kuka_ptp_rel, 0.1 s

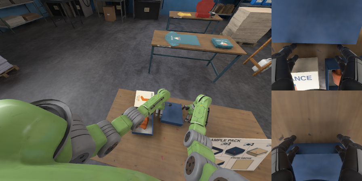R joints 16 19 20 52 145 114 -58, 558 -319 53, -1 5 -100, -100 -9 1, 112, tips 18 -64 147, 18 64 147, -18 64 147, -18 -63 147. L joints -30 23 32 29 33 -98 64, 536 -75 51, 0 -5 -100, -100 -8 0, 111, tips 18 64 147, 18 -64 146, -18 -63 147, -18 64 147. Torso joints 833. Base. Camera 106 20 852, 58 18 -79, 30 -96 0

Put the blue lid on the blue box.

R: PTP_REL {A1 -0.01, A2 0.09, A3 -0.23, A4 -0.12, A5 0.19, A6 -0.38, A7 0.20}
R: GRIP(111.7)
L: PTP_REL {A1 0.03, A2 0.00, A3 -0.08, A4 -0.02, A5 -0.06, A6 0.15, A7 -0.10}
L: GRIP(111.2)
